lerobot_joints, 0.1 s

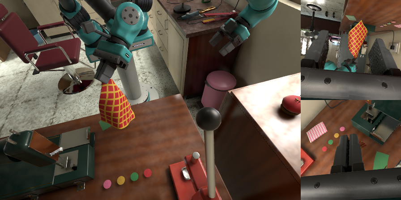R joints -23 46 97 -93 73 -51, 750 -108 312, 57 -67 -47, -77 -64 0, 2. L joints 16 41 71 26 78 -115, 657 367 219, -3 -73 -68, 100 -3 -1, 66. Camera 1113 -47 599, -62 12 -78, 32 94 -11
{"right_j1.pos": -22.9, "right_j2.pos": 46.3, "right_j3.pos": 96.9, "right_j4.pos": -92.7, "right_j5.pos": 72.7, "right_j6.pos": -50.8, "right_grip.pos": 2, "left_j1.pos": 15.6, "left_j2.pos": 41.1, "left_j3.pos": 71.5, "left_j4.pos": 26.3, "left_j5.pos": 78.3, "left_j6.pos": -114.6, "left_grip.pos": 70}

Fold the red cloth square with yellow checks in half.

{"right_j1.pos": -20.1, "right_j2.pos": 44.1, "right_j3.pos": 100.2, "right_j4.pos": -100.0, "right_j5.pos": 65.9, "right_j6.pos": -51.3, "right_grip.pos": 0, "left_j1.pos": 16.6, "left_j2.pos": 39.3, "left_j3.pos": 71.3, "left_j4.pos": 20.4, "left_j5.pos": 78.1, "left_j6.pos": -113.6, "left_grip.pos": 77}
